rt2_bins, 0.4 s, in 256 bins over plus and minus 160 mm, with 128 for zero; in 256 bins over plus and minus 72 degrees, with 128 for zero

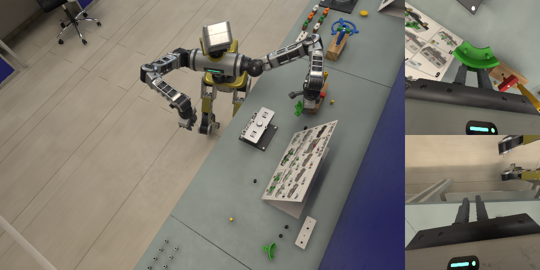R 462 -31 176, 0 0 -100, -100 9 0, 16. L 247 510 185, 0 1 -100, -100 -9 0, 23. Base. Camera 1034 367 1316, -41 -25 -88, -29 95 -13

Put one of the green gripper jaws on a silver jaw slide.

0 128 128 128 128 128 128 219 163 78 128 128 128 75 225 128 128 128
